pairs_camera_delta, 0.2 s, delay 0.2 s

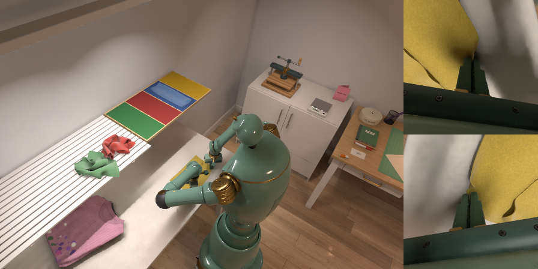R 66 222 1929, -10 71 70, -98 5 -19, 2. L -61 341 1796, -8 69 72, 16 72 -68, 3. Base. Camera 2302, 8 -71 -70

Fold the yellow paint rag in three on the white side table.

R: position x=-1 y=-7 z=-6 rotation rx=+0.0 ry=+0.1 rz=+0.0 | L: position x=+0 y=-8 z=-6 rotation rx=-0.2 ry=-0.1 rz=+0.0 grip=-1 | base forward=+0 left=+0 turn_left=+0.0
